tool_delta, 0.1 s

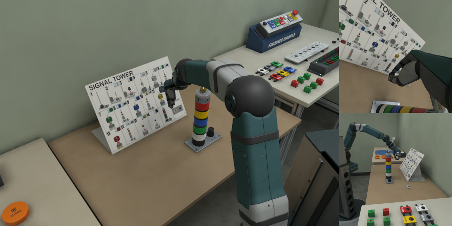R 8 633 894, 0 100 0, -32 0 95, 2, tips 16 35 124, 16 59 125, 7 45 64. Base. Camera 827, 0 61 80, 100 -1 0

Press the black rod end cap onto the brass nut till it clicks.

R485492449501500503498t501513495i502488496m500500500 B500500500
